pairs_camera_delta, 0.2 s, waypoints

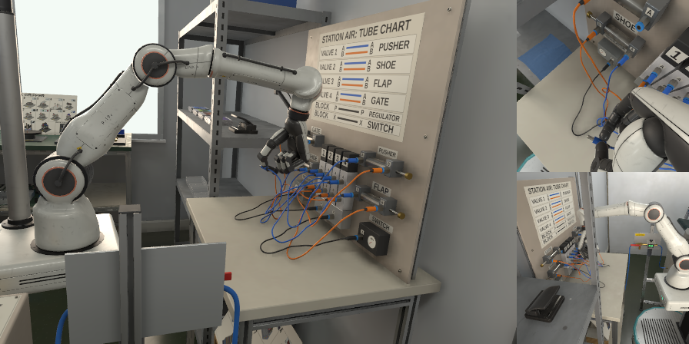R 20 -7 1126, -71 70 5, 56 53 63, 0, tips 25 53 155, 26 78 157, 9 64 89, -15 62 79, -31 60 72. Base. Camera 1311, 8 -97 -24

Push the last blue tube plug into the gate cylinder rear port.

position x=+31 y=-31 z=+24 rotation rx=-8.9 ry=+24.2 rz=+2.5 grip=+1 thumb thumb_x=+2 thumb_y=+16 thumb_z=-8 index index_x=+3 index_y=-15 index_z=-9 middle middle_x=+0 middle_y=+0 middle_z=+0 ring ring_x=+0 ring_y=+0 ring_z=-1 little little_x=+1 little_y=+0 little_z=+0 | base forward=+0 left=+0 turn_left=+0.0
